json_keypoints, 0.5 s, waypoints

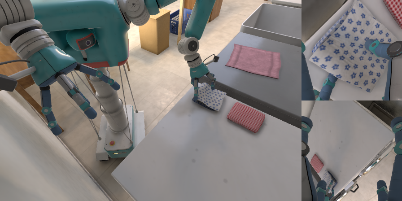R 557 165 327, 40 44 -80, -70 -42 -58, 126, tips 0 -73 123, 73 0 123, 0 73 124, -73 0 123. L 270 563 44, 36 41 -84, 56 63 54, 56, tips 0 33 123, 93 0 111, 0 -36 123, -93 0 112. Camera 768 296 572, -65 1 -76, 8 100 -6
{"right": {"points": [509.2, 111.6, 423.6, 608.2, 195.4, 369.5, 505.6, 134.5, 285.1], "thumb": [0.0, -72.9, 122.8], "index": [72.6, 0.0, 123.0], "middle": [0.0, 72.7, 123.6], "ring": [-72.6, 0.0, 123.0]}, "left": {"points": [226.7, 514.0, 145.1, 290.8, 586.7, 64.7, 248.3, 538.7, 23.5], "thumb": [0.0, 33.3, 123.2], "index": [93.1, 0.0, 111.3], "middle": [0.0, -36.4, 123.3], "ring": [-92.9, 0.0, 111.5]}}

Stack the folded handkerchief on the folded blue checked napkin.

{"right": {"points": [509.6, 111.7, 423.6, 608.5, 195.5, 369.4, 506.0, 134.6, 285.0], "thumb": [0.0, -73.4, 123.1], "index": [72.9, 0.0, 123.2], "middle": [0.0, 72.8, 123.7], "ring": [-72.9, 0.0, 123.2]}, "left": {"points": [232.3, 512.7, 188.9, 287.5, 574.4, 94.6, 243.1, 523.8, 64.3], "index": [95.1, 0.0, 109.3], "middle": [0.0, -33.5, 123.4], "ring": [-94.9, 0.0, 109.5]}}
